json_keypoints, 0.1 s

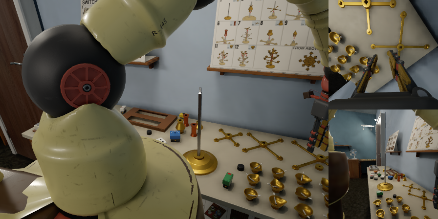R 561 -516 105, 0 1 -100, 61 -79 -1, 38. Base. Camera -201 -203 593, 85 28 -45, 29 -96 -5
{"arm": {"points": [561.4, -517.3, 224.9, 543.1, -493.5, 105.1, 578.7, -539.2, 104.6]}, "base": [0.0, 0.0, 0.000]}

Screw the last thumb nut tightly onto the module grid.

{"arm": {"points": [564.5, -544.1, 207.5, 546.8, -520.9, 87.6, 582.0, -567.0, 87.5]}, "base": [-0.1, -0.1, 0.000]}
